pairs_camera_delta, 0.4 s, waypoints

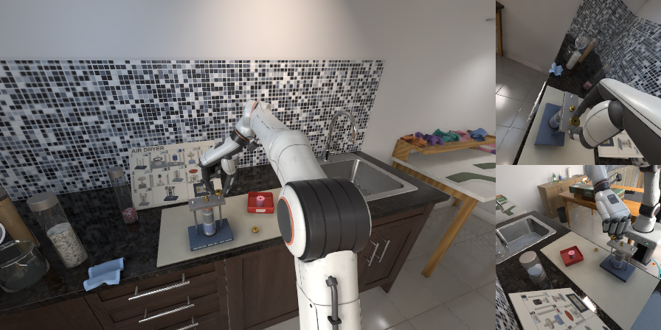R -106 87 723, 0 89 46, -100 -1 1, 12, tips 22 42 176, 22 87 178, 10 64 89, -14 61 79, -31 59 73. Camera 618, 0 -89 -46

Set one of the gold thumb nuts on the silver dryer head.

position x=-1 y=+3 z=+2 grip=-12 thumb thumb_x=+2 thumb_y=+18 thumb_z=-5 index index_x=+3 index_y=-17 index_z=-6 middle middle_x=+0 middle_y=+0 middle_z=+0 ring ring_x=+0 ring_y=+0 ring_z=+0 little little_x=+1 little_y=+0 little_z=+1
